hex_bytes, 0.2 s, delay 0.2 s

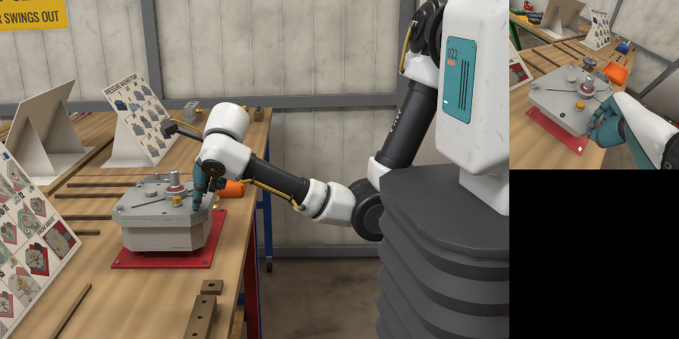R -140 422 1035, -29 96 -3, -9 0 100, 2, tips 15 36 124, 16 62 126, 6 44 74, -10 40 66, -21 39 59. Base. Camera 1442, -1 32 95, 100 4 0

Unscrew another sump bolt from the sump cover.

7FA8108018F770437AFFF80886F7D18157937D58008017ED8008017ED8008057EA800800800
